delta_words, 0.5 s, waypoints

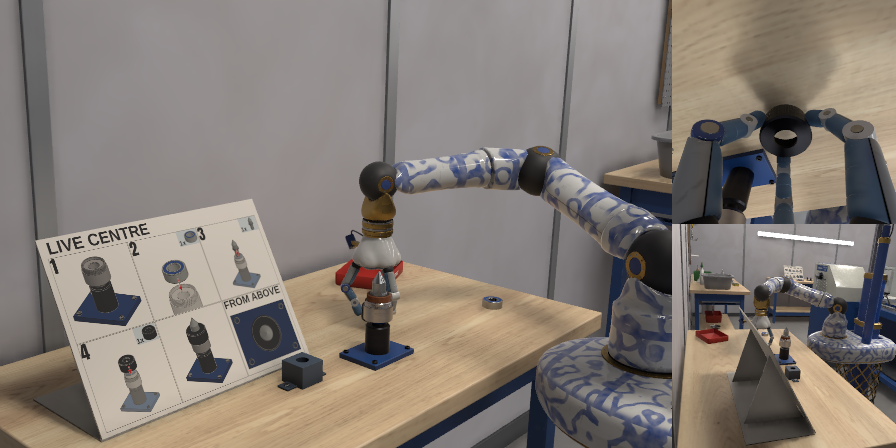R 86 546 1527, 0 100 0, 100 0 4, 51, tips 0 -31 146, 29 18 146, -30 17 146. Base. Camera 1445, 0 24 97, 100 -2 0

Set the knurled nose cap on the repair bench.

R down 20 away 4 tipaway 0 open 2t500499500i501501500m499501500 B500500500
